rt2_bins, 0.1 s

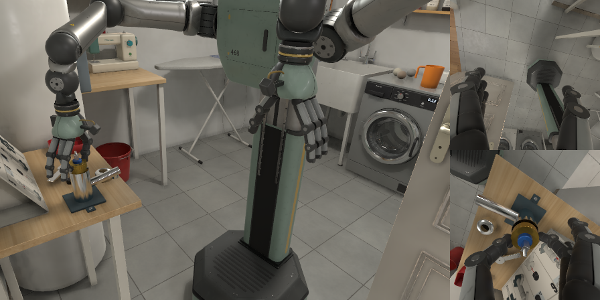R 621 -207 132, 0 0 -100, 89 45 0, 41, tips 0 -30 145, 23 78 145, 0 28 147, -23 77 145. L 422 333 332, 0 0 -100, 0 -100 0, 126, tips 0 76 145, 23 -74 147, 0 -74 147, -23 -74 147. Base. Camera 913 622 573, -67 -60 -44, -68 73 5

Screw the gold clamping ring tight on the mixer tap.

0 128 128 128 128 128 88 204 128 128 128 128 128 128 128 128 128 128 128 128 128 128 128 128 128 128 0 128 128 128 128 128 128 128 128 128 128 128 128 128 128 128
